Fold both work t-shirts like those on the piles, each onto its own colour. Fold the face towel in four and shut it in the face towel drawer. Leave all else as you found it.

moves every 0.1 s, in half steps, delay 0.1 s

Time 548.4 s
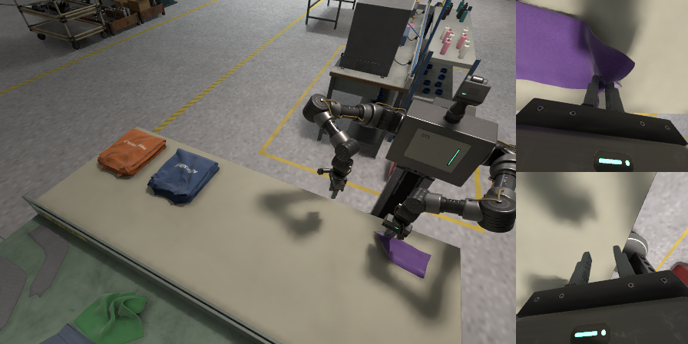C546 R601762467500600500498500600040e572668515 L663782418492600504418491556013e713686383

L538476475509500513500e572488453
L537482473509500513500e578492451
L541488471510500512500e580500457
L542490470510500512500e587502457
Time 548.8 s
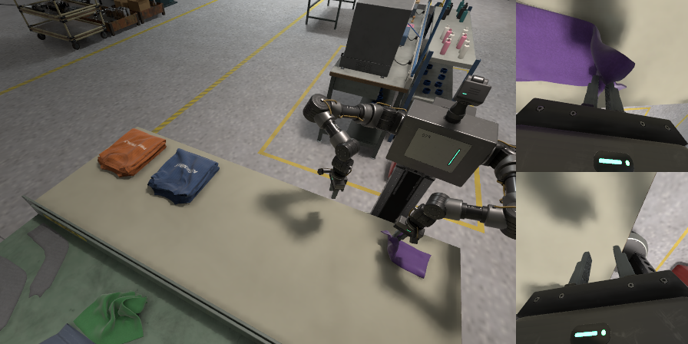C546 R601762467500600500498500600040e572667515 L670778413483598510419480555013e728685374

L541494471510500515500
L539494472510500515500
L541504475513500516500
L540508474513500516500
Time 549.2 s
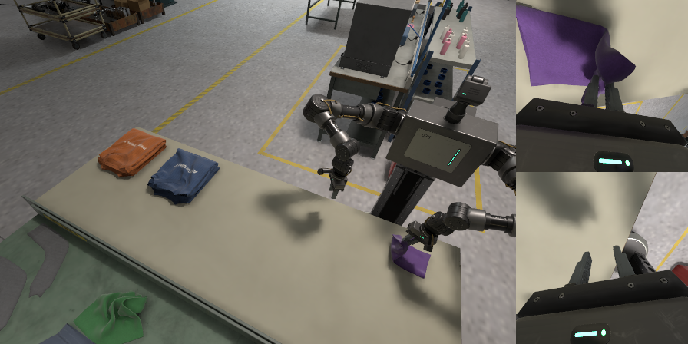C546 R601762467500600500498500600040e572668515 L680777407472594519422467553008e746687367

L538516475512500518500
L536518474513500520500
L535524477513500520500
L531528477513500520500
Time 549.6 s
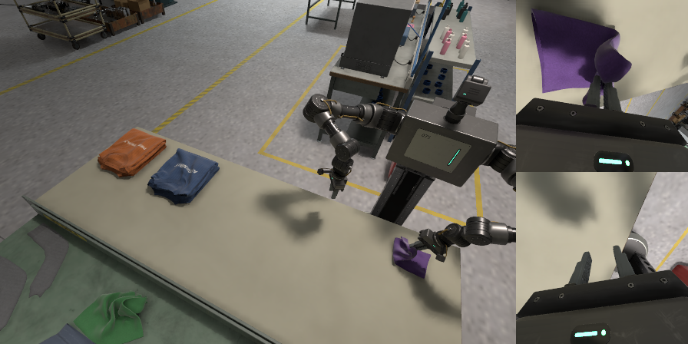C546 R601762467500600500498500600040e572668515 L687782402460588527428452550008e766695364

L523528485511500517500
L517522489509498513500
L508512494
L503504498502500503500
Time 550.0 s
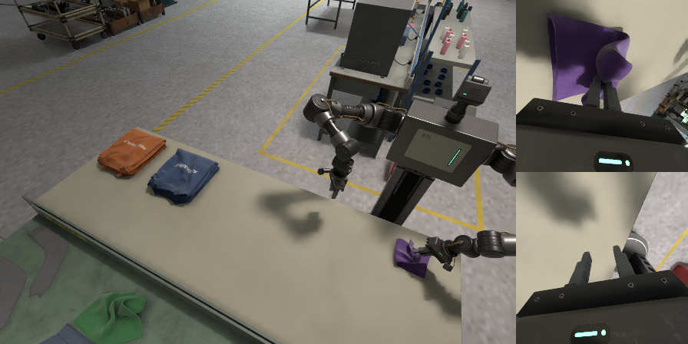C546 R601762467500600500499500600040e572668515 L690785400454583531431444547008e777702364

hold
hold
hold
L503502498502500503500
L507504496506500508500
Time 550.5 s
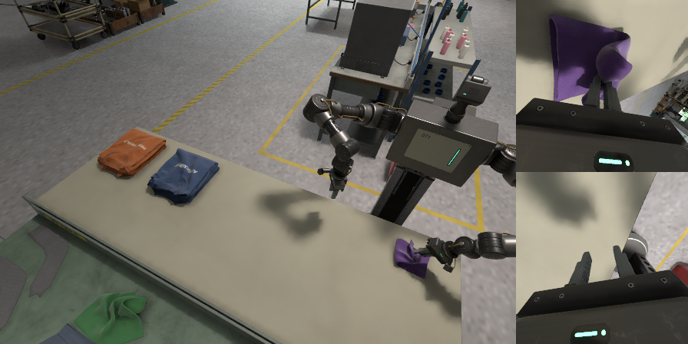C546 R601762467500600500498500600040e572668515 L690785399453582532432443547008e778702365

L510508493509500513500
L513510494512500518500
L513512491513500520500
L513514491513500520500
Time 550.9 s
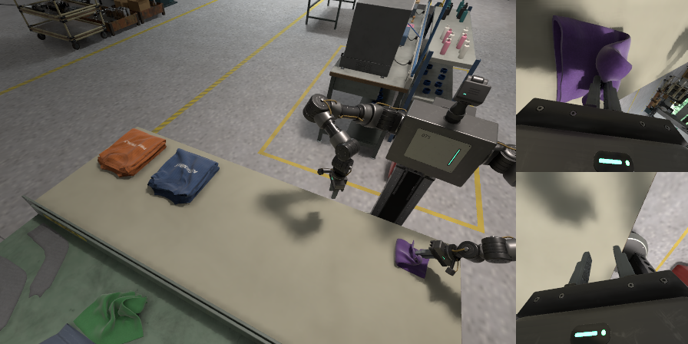C546 R601762467500600500498500600040e572668515 L692787398446576537438435543008e786707366

L512512492513500520500
L512512492513500520500
L510508493511500517500
L507508496509498513500
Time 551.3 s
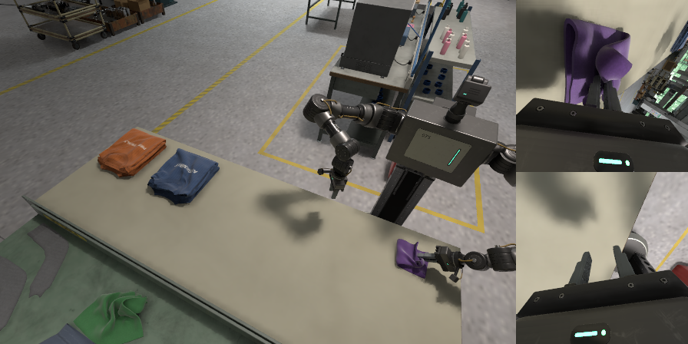C546 R601762467500600500499500600040e572668515 L694790397436563544448422536008e793713369

L503504498e507504503
hold
hold
hold
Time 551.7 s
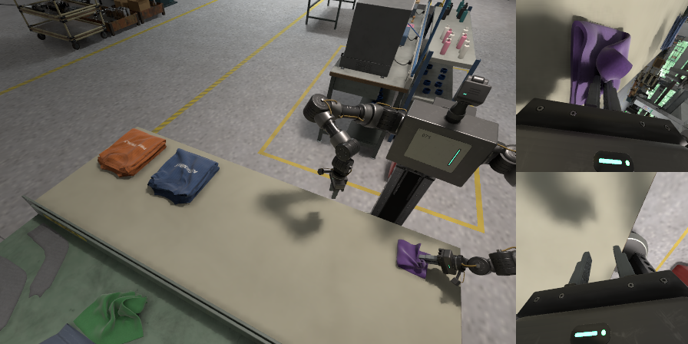C546 R601762467500600500499500600040e572668515 L695790396434560544450420534008e794713369

hold
hold
hold
L502500499495504503500
L503498498492508506500
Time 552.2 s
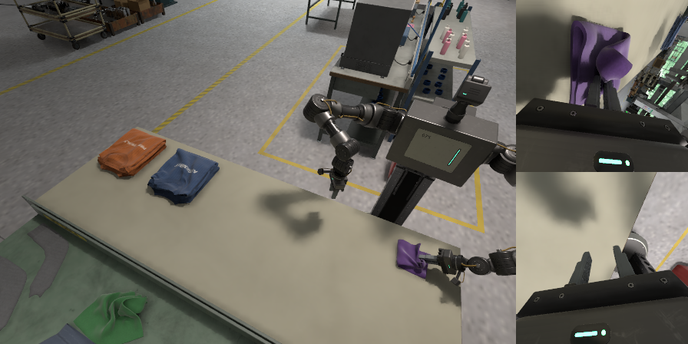C546 R601762467500600500498500600040e572668515 L695790396434560544451420535008e794713369

L505498497490510507500
L507498496490510507500
L507498496488510508500
L507498496489510509500
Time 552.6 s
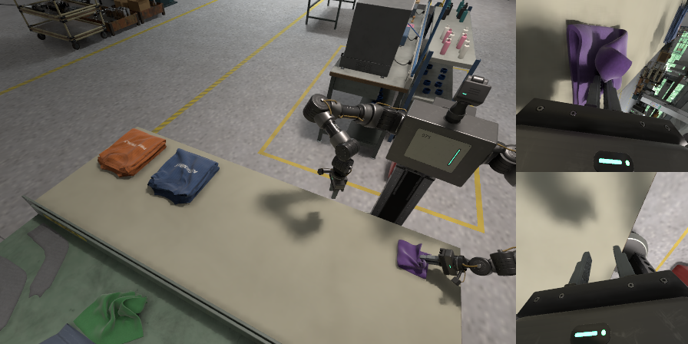C546 R601762467500600500498500600040e572668515 L696790395434560544458421544008e795712369

hold
hold
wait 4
L502500499499502498505
L502498499499502498510
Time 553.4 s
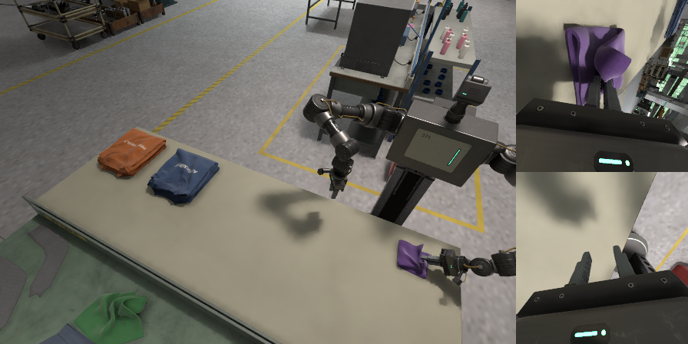C546 R601762467500600500498500600040e572668515 L696790395433560545461421547008e795712369

hold
L501496502500500500508
L502496499
L502494499
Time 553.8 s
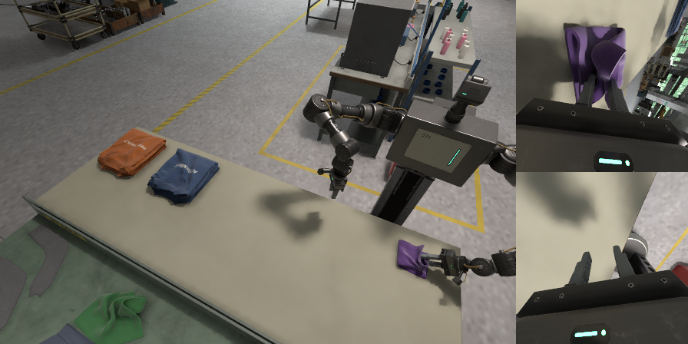C546 R601762467500600500499500600040e572668515 L697789395434560545461422548026e795711369

hold
hold
hold
hold
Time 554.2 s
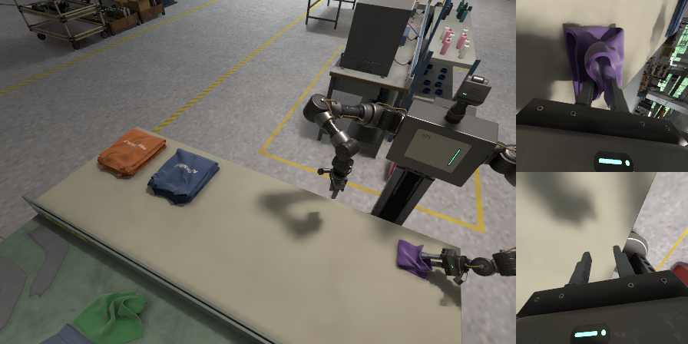C546 R601762467500600500498500600040e572668515 L697789395434560545461422548026e796711369

hold
L508496497
L518492491499500498505
L528484481494500494500
L535476477492500488504
L528468481488498482500
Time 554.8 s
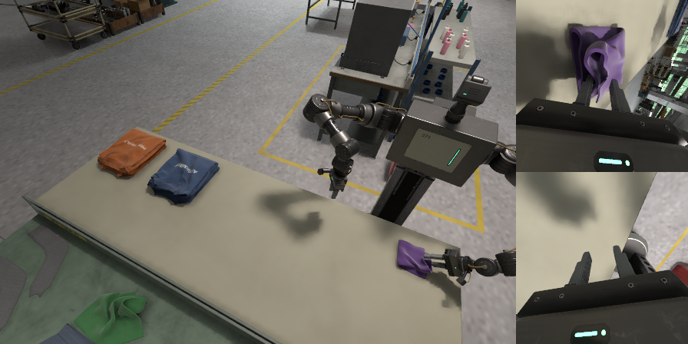C546 R601762467500600500498500600040e572668515 L701787392436563543459424550031e800707369

L520466487485498474500
L512468492484498468500
L507472493482496466505
L507478496481494464500
